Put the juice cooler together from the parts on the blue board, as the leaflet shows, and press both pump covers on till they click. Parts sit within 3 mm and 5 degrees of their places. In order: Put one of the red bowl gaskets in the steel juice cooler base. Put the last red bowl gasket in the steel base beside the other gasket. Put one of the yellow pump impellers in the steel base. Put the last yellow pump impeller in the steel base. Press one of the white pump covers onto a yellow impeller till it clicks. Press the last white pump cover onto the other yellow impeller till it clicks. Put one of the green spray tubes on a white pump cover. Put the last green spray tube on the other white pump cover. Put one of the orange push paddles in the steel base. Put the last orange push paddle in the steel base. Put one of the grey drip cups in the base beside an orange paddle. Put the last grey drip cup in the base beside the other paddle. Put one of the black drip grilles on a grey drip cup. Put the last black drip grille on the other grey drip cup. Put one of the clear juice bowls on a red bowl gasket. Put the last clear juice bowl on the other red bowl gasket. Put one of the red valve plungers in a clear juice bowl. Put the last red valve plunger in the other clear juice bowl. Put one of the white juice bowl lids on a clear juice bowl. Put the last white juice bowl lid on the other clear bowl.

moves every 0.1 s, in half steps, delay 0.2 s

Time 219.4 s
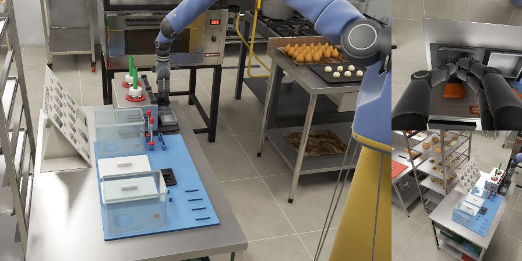C531 R473727713499600501528501404003t500486676i515512678m485511678e555562685

R501502499
R501502499
R501502499
R501502499
R501502499
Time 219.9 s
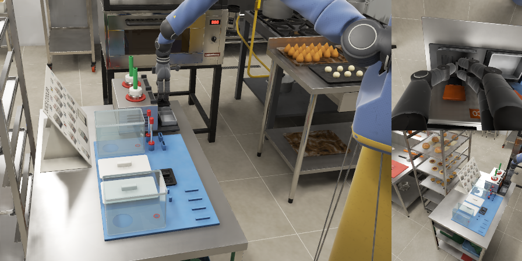C531 R473729713499600501528501404003t500486676i515512678m485511678e555563685

R503502497
R503504497
R503504500
R503502500
R501500499
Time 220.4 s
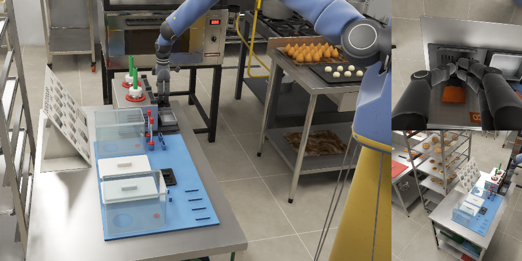C531 R473730713499600501528501404003t500486676i515512678m485511678e554565685

hold
R501496499
hold
hold
hold
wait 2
